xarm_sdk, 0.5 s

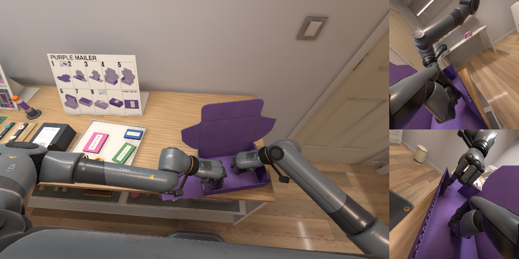R 405 -160 838, 1 6 -100, 7 100 6, 0, tips 15 46 122, 24 51 125, 6 51 124, -13 52 121. L 340 -65 883, -1 -30 -95, -17 94 -29, 0, tips 23 -44 80, 23 -47 123, 6 -44 75, -13 -40 67. Base. Camera 121 6 1505, 59 4 -81, 8 -100 0
right.set_servo_cartesian([404.7, -160.0, 838.5, 176.8, 0.1, 176.3])
right.set_gripper_position(0)
right.move_thumb(15.2, 45.9, 122.3)
right.move_index(23.9, 51.4, 124.5)
right.move_middle(5.6, 51.2, 124.4)
right.move_ring(-13.0, 51.6, 121.0)
left.set_servo_cartesian([339.7, -64.7, 883.4, -162.8, -3.7, -170.9])
left.set_gripper_position(0)
left.move_thumb(23.4, -44.0, 80.5)
left.move_index(23.4, -46.5, 123.2)
left.move_middle(5.6, -43.6, 75.4)
left.move_ring(-13.1, -40.3, 67.0)
base.move(0.0, 0.0, 0.0)

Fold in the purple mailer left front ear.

right.set_servo_cartesian([404.4, -161.6, 830.6, 177.2, 0.0, 176.3])
right.move_thumb(19.2, 61.9, 115.3)
right.move_index(22.9, 41.5, 120.5)
right.move_middle(5.6, 45.4, 121.4)
right.move_ring(-13.4, 51.8, 121.0)
left.set_servo_cartesian([343.6, -62.7, 883.0, -162.8, -3.7, -170.3])
left.move_thumb(23.4, -44.1, 80.5)
left.move_index(23.6, -47.1, 123.7)
left.move_middle(5.6, -43.6, 75.3)
left.move_ring(-13.1, -40.3, 67.1)
